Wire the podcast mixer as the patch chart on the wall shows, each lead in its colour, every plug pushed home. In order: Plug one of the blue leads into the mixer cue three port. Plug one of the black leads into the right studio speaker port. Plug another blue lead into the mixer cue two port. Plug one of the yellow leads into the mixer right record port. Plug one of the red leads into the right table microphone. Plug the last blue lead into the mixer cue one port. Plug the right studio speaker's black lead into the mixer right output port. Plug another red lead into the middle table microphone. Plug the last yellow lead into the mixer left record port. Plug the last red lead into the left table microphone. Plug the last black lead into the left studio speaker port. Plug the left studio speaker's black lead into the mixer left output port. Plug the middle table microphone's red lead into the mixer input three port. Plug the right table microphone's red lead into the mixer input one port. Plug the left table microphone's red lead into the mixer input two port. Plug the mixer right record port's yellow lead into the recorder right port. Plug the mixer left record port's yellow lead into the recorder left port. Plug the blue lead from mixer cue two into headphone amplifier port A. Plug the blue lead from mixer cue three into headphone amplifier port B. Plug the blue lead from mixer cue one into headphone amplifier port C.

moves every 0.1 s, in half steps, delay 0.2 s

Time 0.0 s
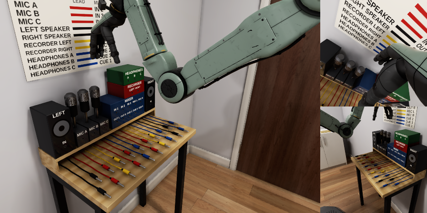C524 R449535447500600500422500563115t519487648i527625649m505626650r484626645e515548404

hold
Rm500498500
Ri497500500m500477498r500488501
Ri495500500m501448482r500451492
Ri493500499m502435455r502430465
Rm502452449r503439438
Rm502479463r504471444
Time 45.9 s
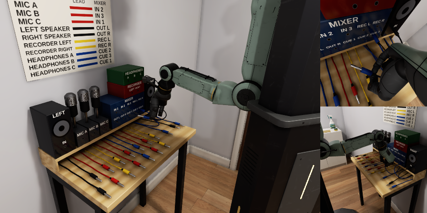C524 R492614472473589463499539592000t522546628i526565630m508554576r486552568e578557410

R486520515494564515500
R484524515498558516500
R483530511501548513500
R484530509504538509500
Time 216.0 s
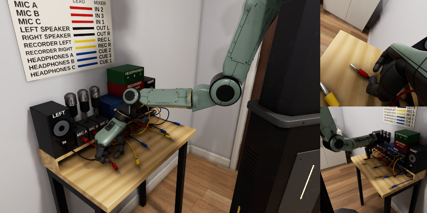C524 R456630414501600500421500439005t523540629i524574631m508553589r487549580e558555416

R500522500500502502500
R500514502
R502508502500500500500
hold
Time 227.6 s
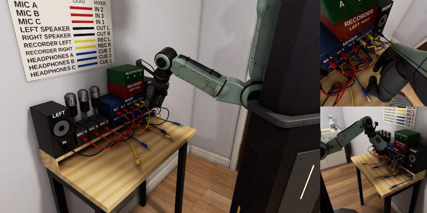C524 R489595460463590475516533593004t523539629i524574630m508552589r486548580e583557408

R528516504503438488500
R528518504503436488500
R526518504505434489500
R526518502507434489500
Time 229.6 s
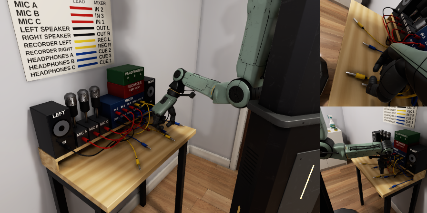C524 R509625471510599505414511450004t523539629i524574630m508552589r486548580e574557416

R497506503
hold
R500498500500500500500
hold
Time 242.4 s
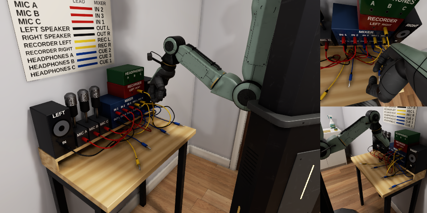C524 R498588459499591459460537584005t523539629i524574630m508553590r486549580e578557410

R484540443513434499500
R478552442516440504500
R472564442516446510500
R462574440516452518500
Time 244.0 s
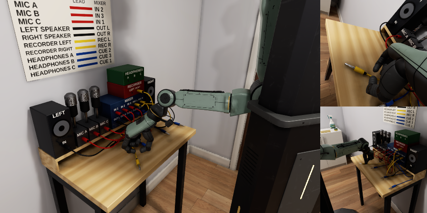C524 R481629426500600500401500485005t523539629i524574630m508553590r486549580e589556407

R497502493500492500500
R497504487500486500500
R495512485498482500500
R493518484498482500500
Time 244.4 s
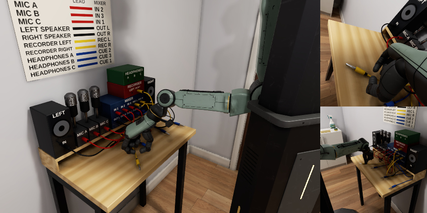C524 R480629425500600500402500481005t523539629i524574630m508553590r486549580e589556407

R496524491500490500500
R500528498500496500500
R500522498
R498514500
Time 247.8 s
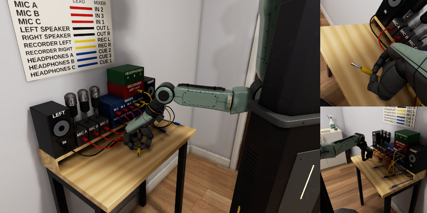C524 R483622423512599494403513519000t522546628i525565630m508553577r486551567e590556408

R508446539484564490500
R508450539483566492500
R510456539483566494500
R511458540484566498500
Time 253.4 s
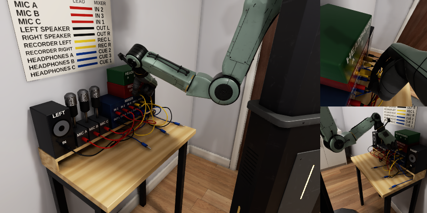C524 R476587483464591519565510575000t521546628i525566631m508554576r486551567e558555418

R476498513503500505500
hold
hold
R479498512t502507496i501492496m500500501r500500501
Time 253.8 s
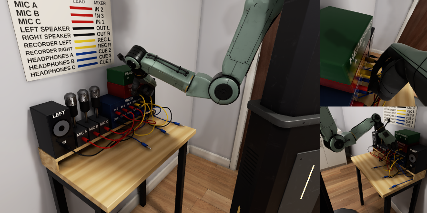C524 R475587484463590521566510574000t521546628i525566631m508554576r486551567e557555418

R483498511t501500499i500500498m500499506r500498505
R488498508t501492501i499508500m500498512r500497508
R495498503t501488502i499511500m499500509r500499507
R502496500t501487503i499511501m499500507r500499507
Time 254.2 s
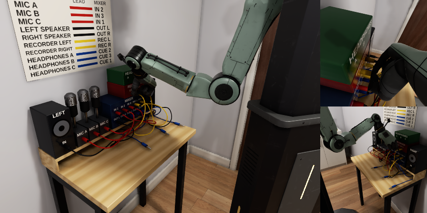C524 R475588484463590521566510575000t521546628i525567630m508553579r486550570e557555418

R512500494t500494500r500500505
R516496491t500499499i499505501m500500502
R516490491i499504501m500500502r500500502
R519484490
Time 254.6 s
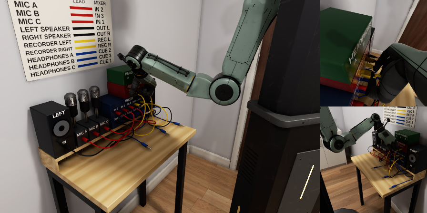C524 R476587483462590521565510575012t522534629i524577630m508553588r487549579e558555418

R522478486498498502500i499500500
R529472480493490503500i500498500
R541470474489480504500
R549476472481468504500
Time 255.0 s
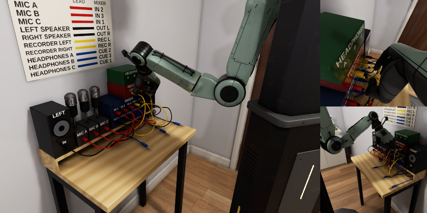C524 R480583481461590519564511576012t522535629i523580631m508553590r487548580e562556416

R553486473475456502500
R549498474476446499500
R543508475479438495500
R537520480488434491500
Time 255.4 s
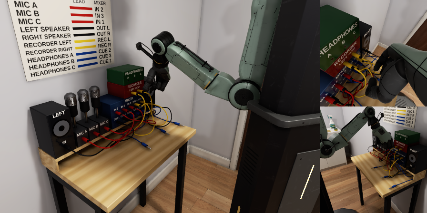C524 R491578473457590494540525588011t522535629i523578631m508553590r487548580e574557413

R535530483496434489500
R532536485503434488500
R530540486507434487500
R530542486509434488500
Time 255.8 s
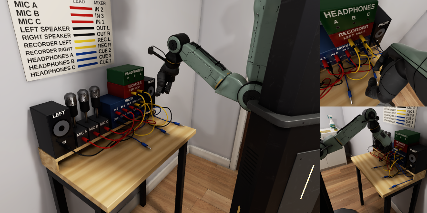C524 R500584468474591469496531595011t522535629i523578631m508553590r487548580e581557408

R528542486509432490500
R526542485510430490500
R525540487512430492500
R523540489513434495500
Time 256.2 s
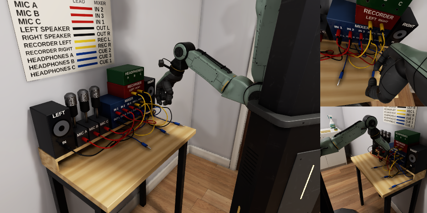C524 R507593464500595468451528582011t522535629i523578631m508553590r487548580e585556403

R523540491513436499500
R517542496510438502500
R513544505509440504500
R510544509509440506500
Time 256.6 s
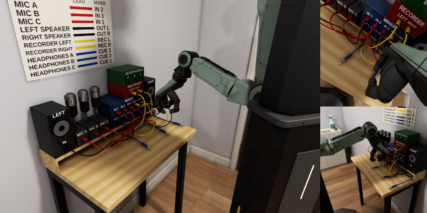C524 R513602463516597481416523550011t522535629i523578631m508553590r487548580e588556400

R508542510507440506500
R508542512506440508500
R505544513504440509500
R505544515502438509500
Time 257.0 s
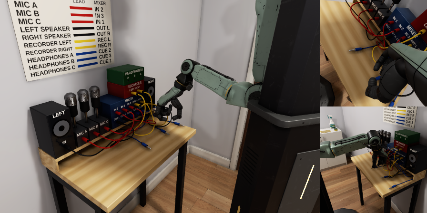C524 R515612465517598495402517508011t522535629i523578631m508553590r487548580e585556400

R497546524502436509500
R487548532500436508500
R479548536499444506500
R474546535497454505500
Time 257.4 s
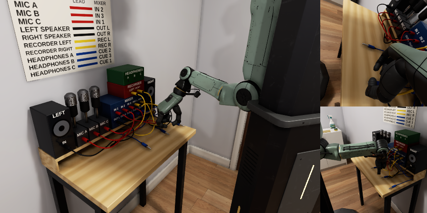C524 R515623470510599504408511461011t522535629i523578631m508553590r487548580e579557408

R474540531497470503500
R480532526500486502500
R483520523502494500500
R483510523
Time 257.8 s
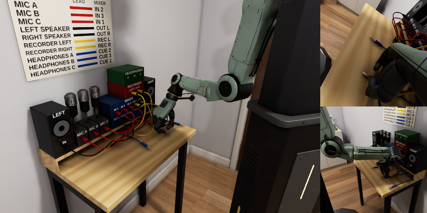C524 R509632477506600504424507436011t522535629i523578631m508553590r487548580e569556425

R483506523
R483506521
R486502517
R489500512
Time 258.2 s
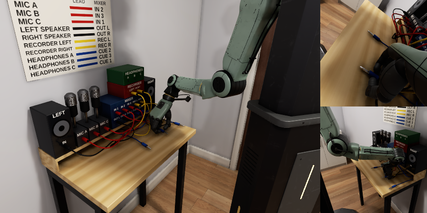C524 R506635482505600505425507434011t522535629i523578631m508553590r487549580e565554432

hold
hold
hold
R492502506
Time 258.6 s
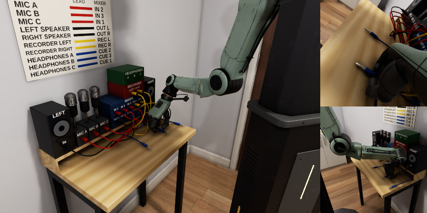C524 R504635484505600505425507435011t522535629i523578631m508553590r487549580e563553435

R485506511498498498500
R488504508
hold
hold
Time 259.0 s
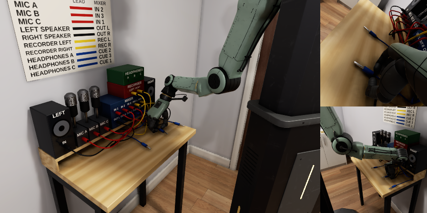C524 R502636486505600504425507434011t522535629i523577630m508553590r487549580e562552437

Rt500501500i500499500
Rt500504500i500495500
hold
Rt500504500i501495500
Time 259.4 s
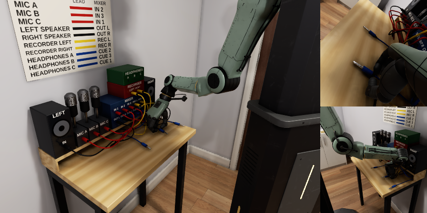C524 R502636486505600504425506434011t522535629i523577630m508553590r487549580e561552437

Ri501495500
Ri501495500
Rt500502500i500495500
Rt500503500i500495500
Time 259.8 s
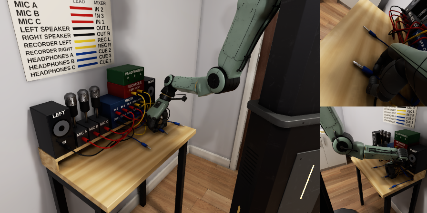C524 R502636486505600504425507434003t522540629i525571630m508553590r487549580e561552437

Rt500504500i500495500
Rt500504500i501495500
Rt500501499i500499499
Rt500505497i501495497m500500498r500500498
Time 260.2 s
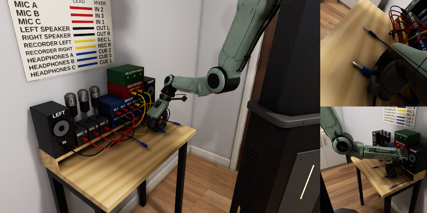C524 R502636486505600504425507434000t522542629i525566631m508553590r487549580e561552437

Rt501509495i502492495m500500496r500500496
Rt501510495i502490495
Rm500500496r500500496
Rt501509496i501492496m500500496r500500497
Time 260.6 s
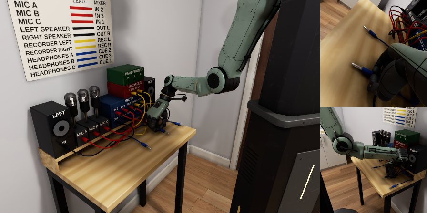C524 R502636486505600504425507434000t522544628i526564630m508553587r486549577e561552437

R500496500t501506498i501495498r500500497
R502490498t500503499i500497499m500500496r500501497
R508484494500500500500m500500498
R517482488t501504498i500496498r500501500
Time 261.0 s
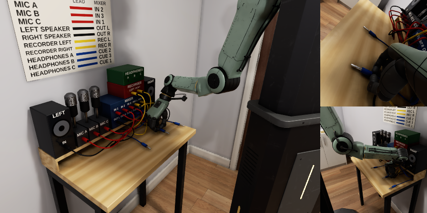C524 R502636486505600504425507434000t522544628i526564631m508553583r486549573e561552437

R529482480500502500500m500500501
R539486474500506500500
R544490469498506500500m500500502r500500501
R545494463498508500500
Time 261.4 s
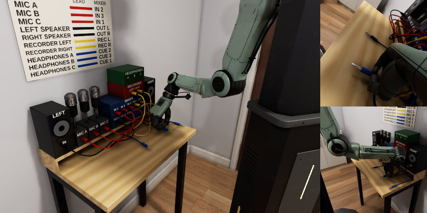C524 R507632482505600504424506435000t522544628i525564631m508553581r486550573e565554432

R543494465500514498500
R539492466501520496500t501505498i501495497
R529488472503532495500t501506498m500500499r500500499
R517484479504544491500
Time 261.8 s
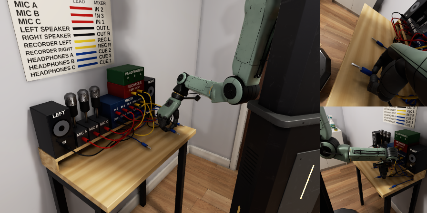C524 R516630475505600504419507442000t522544628i525564631m508553583r486550573e573556420

R507478485505554487500t501507497i501494497m500500497r500500498
R500474490504558484500i501493496r500501498
R496468491501558486500t501508496i501492496m500500497r500501498
R495462493499558485500
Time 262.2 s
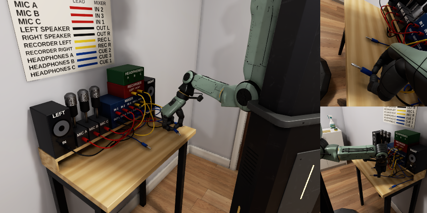C524 R520626470515599503404515475000t522545629i525564631m508553581r486550572e579557407

R493456494495558487500t502509495i502491495m500501498r500501498
R487450493492558490500
R485446494490558490500
R483444492488560491500t501510495m500500498r500500498
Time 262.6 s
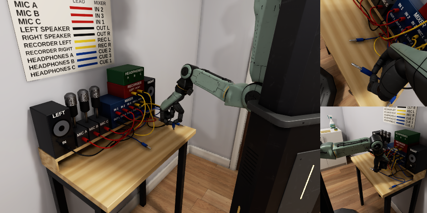C524 R519616468524597492405525518000t522545629i525563631m508553578r486551570e584556402

R481444492487562495500
R477444493484564498500
R475446494484564500500
R472448496485564503500
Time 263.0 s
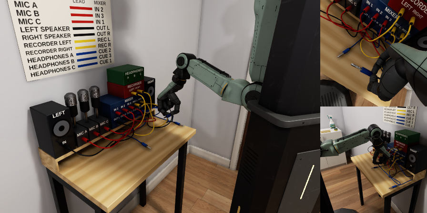C524 R515604466520594472424533556000t522545629i526563631m508554576r486551567e584556403

R470448495485566505500
R471448493486566507500
R473448494488566509500
R472450496487566511500
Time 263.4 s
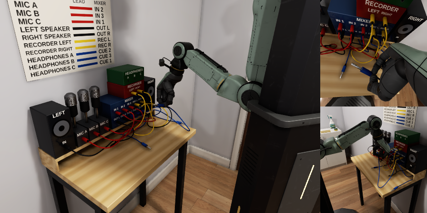C524 R508592464499590456459540582000t522545629i526563631m508554576r486551567e581557407

R470456497489564512500
R466462498491564510500
R460466503493564511500
R455472506496562509500
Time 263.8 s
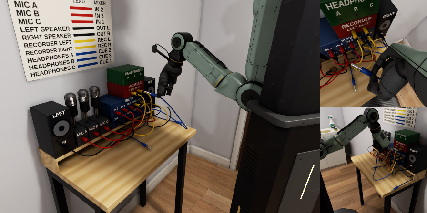C524 R500581463469585457500545589000t522545629i526563631m508554576r486551567e581557408

R450482511498562510500
R445490516498560510500
R447500519499550506500
R453510518501540504500
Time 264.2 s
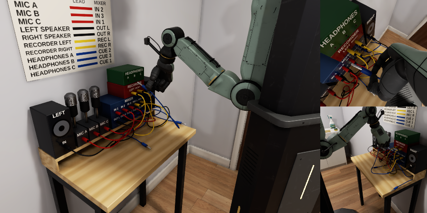C524 R489576466446581477538548579000t522545629i526563631m508554576r486551567e576557412

R461516518501528504500
R468518513502518502500
R479514510502512500500
R488508506500506502500t501509496
